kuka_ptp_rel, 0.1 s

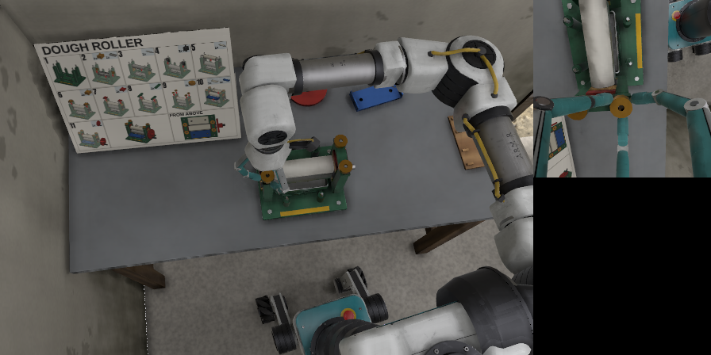R joints 86 11 -83 96 -95 97 129, 414 109 178, 0 0 -100, -72 70 0, 28, tips 0 -20 197, 17 10 198, -17 11 199. Torso joints 376. Base. Camera 93 207 1179, 30 -9 -95, -29 -96 0

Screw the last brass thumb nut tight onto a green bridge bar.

PTP_REL {A1 0.30, A2 0.07, A3 -0.27, A4 0.06, A5 0.26, A6 -0.23, A7 -12.68}
GRIP(26.8)
